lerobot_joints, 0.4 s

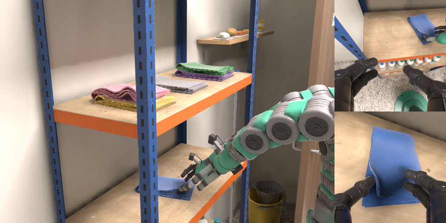R joints -23 3 -17 32 139 -1 -19, 628 -72 1002, 74 -13 -66, 6 -96 26, 50, tips 0 -37 145, 12 32 147, -12 29 146. L joints 10 -8 19 30 -24 16 74, 467 238 1189, 62 -24 -75, -36 -93 0, 44, tips 0 31 145, 12 -30 147, -12 -30 147. Camera 246 1157 1671, 33 -90 -28, -94 -34 -1
{"right_j1.pos": -22.8, "right_j2.pos": 3.4, "right_j3.pos": -17.0, "right_j4.pos": 32.4, "right_j5.pos": 139.0, "right_j6.pos": -1.2, "right_j7.pos": -19.3, "right_grip.pos": 40, "right_thumb_x.pos": 0.0, "right_thumb_y.pos": -36.6, "right_thumb_z.pos": 145.4, "right_index_x.pos": 11.5, "right_index_y.pos": 31.8, "right_index_z.pos": 146.6, "right_middle_x.pos": -11.5, "right_middle_y.pos": 29.0, "right_middle_z.pos": 146.3, "left_j1.pos": 9.9, "left_j2.pos": -7.8, "left_j3.pos": 19.1, "left_j4.pos": 30.4, "left_j5.pos": -23.8, "left_j6.pos": 15.8, "left_j7.pos": 73.8, "left_grip.pos": 35, "left_thumb_x.pos": 0.0, "left_thumb_y.pos": 31.2, "left_thumb_z.pos": 145.5, "left_index_x.pos": 11.5, "left_index_y.pos": -30.0, "left_index_z.pos": 146.5, "left_middle_x.pos": -11.5, "left_middle_y.pos": -29.8, "left_middle_z.pos": 146.7}

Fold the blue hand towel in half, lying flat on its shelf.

{"right_j1.pos": -23.3, "right_j2.pos": 3.5, "right_j3.pos": -17.1, "right_j4.pos": 32.4, "right_j5.pos": 139.1, "right_j6.pos": -1.3, "right_j7.pos": -18.9, "right_grip.pos": 28, "right_thumb_x.pos": 0.0, "right_thumb_y.pos": -28.7, "right_thumb_z.pos": 145.4, "right_index_x.pos": 11.5, "right_index_y.pos": 23.9, "right_index_z.pos": 146.6, "right_middle_x.pos": -11.5, "right_middle_y.pos": 22.1, "right_middle_z.pos": 146.3, "left_j1.pos": 9.9, "left_j2.pos": -7.8, "left_j3.pos": 19.1, "left_j4.pos": 30.4, "left_j5.pos": -23.8, "left_j6.pos": 15.8, "left_j7.pos": 73.8, "left_grip.pos": 35, "left_thumb_x.pos": 0.0, "left_thumb_y.pos": 31.5, "left_thumb_z.pos": 145.5, "left_index_x.pos": 11.5, "left_index_y.pos": -30.4, "left_index_z.pos": 146.5, "left_middle_x.pos": -11.5, "left_middle_y.pos": -29.5, "left_middle_z.pos": 146.9}
